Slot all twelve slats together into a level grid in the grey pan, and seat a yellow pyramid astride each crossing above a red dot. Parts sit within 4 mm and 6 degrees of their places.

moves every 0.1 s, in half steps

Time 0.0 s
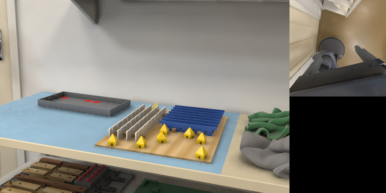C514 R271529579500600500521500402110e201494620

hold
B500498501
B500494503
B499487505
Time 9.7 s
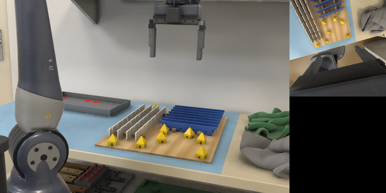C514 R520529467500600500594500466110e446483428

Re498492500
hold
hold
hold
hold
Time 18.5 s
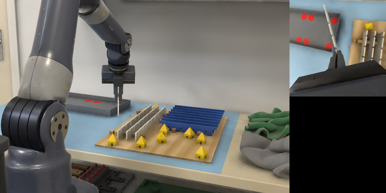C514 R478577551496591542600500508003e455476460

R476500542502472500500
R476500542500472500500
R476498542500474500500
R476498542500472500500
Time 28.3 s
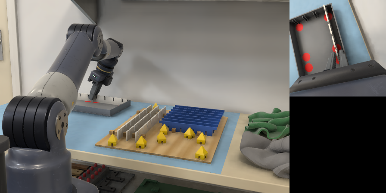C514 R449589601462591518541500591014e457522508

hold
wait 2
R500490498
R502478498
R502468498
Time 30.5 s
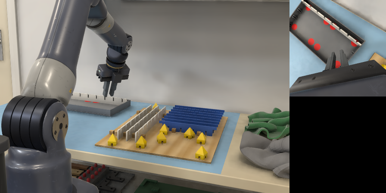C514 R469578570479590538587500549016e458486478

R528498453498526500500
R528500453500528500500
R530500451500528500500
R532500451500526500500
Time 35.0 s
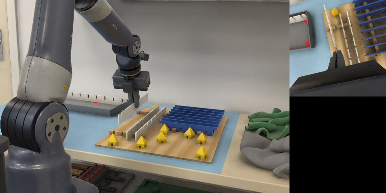C514 R494577531511591540596500473003e455472449

R471498537502476500500
R468500541502474500500
R466498541500472500500
R465498539500472500500
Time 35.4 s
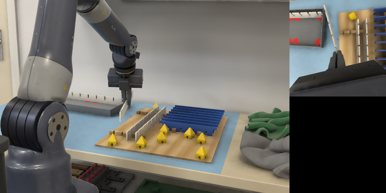C514 R487577540503591542600500493003e455474453

R467498537500472502500
R465500539500472502500
R466500541500474500500
R466498541502474500500
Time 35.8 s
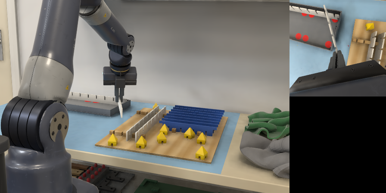C514 R479578549494591541599500514003e456476459

R469496537502472500500
R469498539500472500500
R468498541500472500500
R467500539500472502500
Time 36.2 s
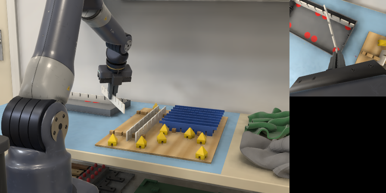C514 R471577558485591539594500535003e456479466

R467500537500472502500
R467500537502474500500
R467498539502474500500
R468496541500472500500
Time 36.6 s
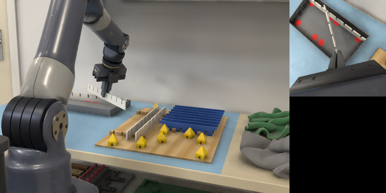C514 R464578567477591535584500554003e457483474

R468498541500472500500
R468500541500472500500
R470500541500472502500
R469498539502472502500
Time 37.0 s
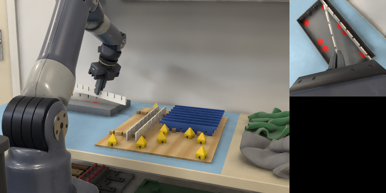C514 R457578576470591529570501571003e456490483

R469498537502474500500
R467496537500474500500
R467496537500472500500
R469498537502474500500
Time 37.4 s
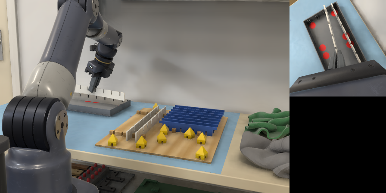C514 R451577584465591523556500583003e455497491

R471498535502476502500
R478500528500478502500
R486504517500484500500
R489510511500492500500
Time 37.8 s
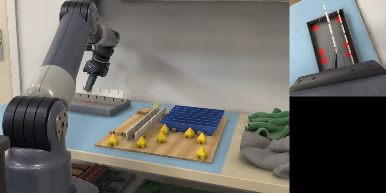C514 R445578591462591517541500591003e454506499

R493516507
R496518502
R500514498
R502508498
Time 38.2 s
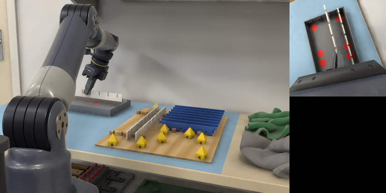C514 R444582592461591517541501591003e454508500

R502502498
hold
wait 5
R502496498
hold
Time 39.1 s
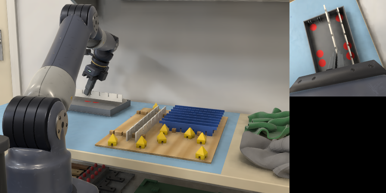C514 R444582592461591517541501591003e454508500

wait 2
R500498496
R500500496500498500500
R500502498
R500502498
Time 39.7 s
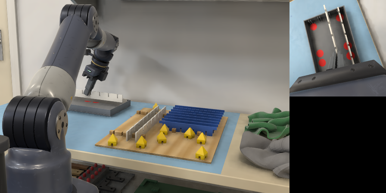C514 R444583591461591516540501592003e454508501

R502502498
R502504498
R502506498
R500504498
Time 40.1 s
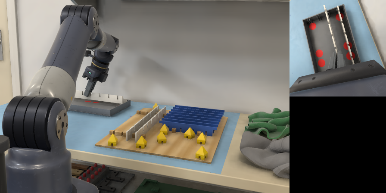C514 R444584591461591516540501592003e454509501

R500504498
R500504498
R502506498
hold
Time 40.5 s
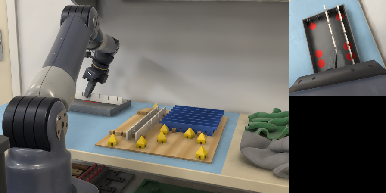C514 R444585592460590517540501592003e455509501

hold
hold
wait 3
R502500498500502498500
hold
